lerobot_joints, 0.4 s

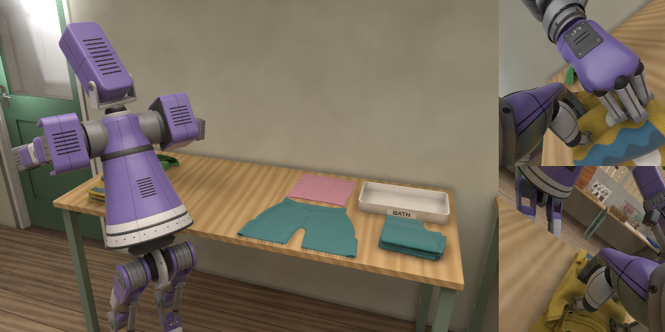R joints 82 43 -68 86 105 -85 -86, 442 -144 86, 0 0 -100, -55 83 0, 34, tips 15 21 124, 21 70 125, 4 71 124, -12 67 122. L joints 91 17 -85 85 60 -50 14, 521 -93 86, 0 0 -100, -55 84 0, 33, tips 15 -20 124, 21 -68 124, 4 -68 125, -13 -64 122. Torso joints 455. Base. Camera -1304 417 879, 76 -52 -39, -57 -82 -1
{"right_j1.pos": 81.8, "right_j2.pos": 42.8, "right_j3.pos": -68.2, "right_j4.pos": 86.4, "right_j5.pos": 104.7, "right_j6.pos": -84.8, "right_j7.pos": -86.2, "right_grip.pos": 36, "right_thumb_x.pos": 15.4, "right_thumb_y.pos": 20.9, "right_thumb_z.pos": 124.2, "right_index_x.pos": 21.3, "right_index_y.pos": 69.7, "right_index_z.pos": 125.2, "right_middle_x.pos": 4.0, "right_middle_y.pos": 70.8, "right_middle_z.pos": 124.4, "right_ring_x.pos": -12.4, "right_ring_y.pos": 66.9, "right_ring_z.pos": 121.9, "left_j1.pos": 91.0, "left_j2.pos": 17.3, "left_j3.pos": -85.0, "left_j4.pos": 85.3, "left_j5.pos": 60.2, "left_j6.pos": -50.3, "left_j7.pos": 14.5, "left_grip.pos": 34, "left_thumb_x.pos": 15.1, "left_thumb_y.pos": -20.3, "left_thumb_z.pos": 124.0, "left_index_x.pos": 20.9, "left_index_y.pos": -67.8, "left_index_z.pos": 124.4, "left_middle_x.pos": 4.2, "left_middle_y.pos": -68.5, "left_middle_z.pos": 124.8, "left_ring_x.pos": -12.7, "left_ring_y.pos": -63.7, "left_ring_z.pos": 121.7, "t1.pos": 455.4, "forward.pos": 0.0, "left.pos": 0.0, "turn_left.pos": 0.0}

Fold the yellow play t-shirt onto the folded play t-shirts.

{"right_j1.pos": 81.3, "right_j2.pos": 42.2, "right_j3.pos": -68.5, "right_j4.pos": 88.3, "right_j5.pos": 103.9, "right_j6.pos": -83.6, "right_j7.pos": -84.0, "right_grip.pos": 35, "right_thumb_x.pos": 15.5, "right_thumb_y.pos": 21.7, "right_thumb_z.pos": 124.2, "right_index_x.pos": 21.4, "right_index_y.pos": 70.2, "right_index_z.pos": 125.3, "right_middle_x.pos": 4.0, "right_middle_y.pos": 70.3, "right_middle_z.pos": 125.5, "right_ring_x.pos": -12.5, "right_ring_y.pos": 65.8, "right_ring_z.pos": 121.7, "left_j1.pos": 91.2, "left_j2.pos": 19.8, "left_j3.pos": -86.2, "left_j4.pos": 88.2, "left_j5.pos": 59.9, "left_j6.pos": -49.7, "left_j7.pos": 15.7, "left_grip.pos": 35, "left_thumb_x.pos": 14.7, "left_thumb_y.pos": -20.4, "left_thumb_z.pos": 123.8, "left_index_x.pos": 21.0, "left_index_y.pos": -69.9, "left_index_z.pos": 125.6, "left_middle_x.pos": 4.2, "left_middle_y.pos": -69.6, "left_middle_z.pos": 124.7, "left_ring_x.pos": -12.7, "left_ring_y.pos": -63.6, "left_ring_z.pos": 121.8, "t1.pos": 455.0, "forward.pos": 0.0, "left.pos": 0.0, "turn_left.pos": 0.0}
